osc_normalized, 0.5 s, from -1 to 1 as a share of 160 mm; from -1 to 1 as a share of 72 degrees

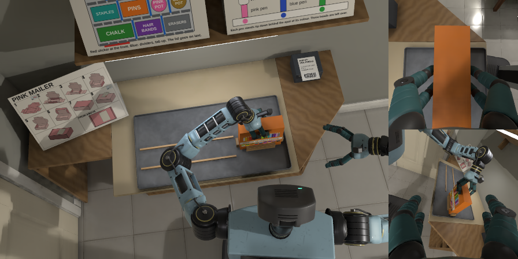R 356 -181 318, 15 88 -45, 87 10 49, 112, tips 19 -66 131, 19 66 131, -19 66 131, -19 -66 131. L 485 47 167, 7 -41 -91, -99 -17 0, 53, tips 18 33 131, 19 -37 131, -19 -37 131, -19 33 131. Base. Camera -169 115 1729, 38 12 -92, 6 -99 -10

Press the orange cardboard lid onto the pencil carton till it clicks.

[0.003, -0.002, -0.002, 0.000, 0.000, 0.000, -1.00, 0.000, 0.000, 0.000, 0.000, 0.000, 0.000, 0.000, 0.000, 0.000, 0.000, 0.000, 0.000, 0.002, -0.003, -0.001, 0.000, 0.000, 0.000, -0.67, 0.000, 0.128, 0.002, 0.000, -0.109, 0.000, 0.000, -0.111, 0.002, 0.000, 0.132, 0.000, 0.000, 0.000, 0.000]
